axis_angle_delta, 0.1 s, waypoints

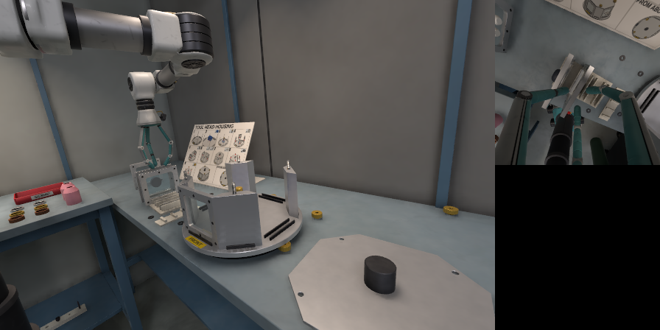R 493 -177 154, 0 0 -100, -59 -81 0, 41, tips 0 -27 199, 23 13 200, -23 13 199. Base. Camera -237 -728 328, 94 25 -25, 23 -97 -10

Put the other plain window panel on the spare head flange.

position: 0.0 0.3 -1.6; rotation: 0.35 -0.48 -0.80 0.4; gripper: 4.1; thumb: 0.0 0.1 0.0; index: 0.0 0.0 0.0; middle: 0.0 0.0 0.0
base: 0.0 0.0 0.0
